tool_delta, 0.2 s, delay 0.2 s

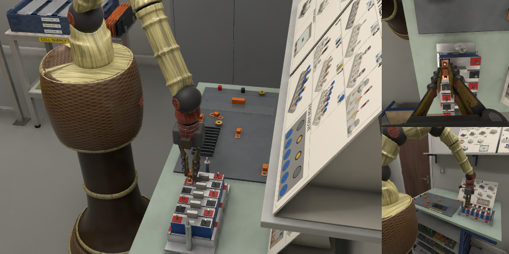R -46 1017 1135, 0 100 0, 98 0 -22, 15. Base. Camera 1136, -3 59 80, 100 4 0

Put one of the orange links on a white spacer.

R500500504500500500515
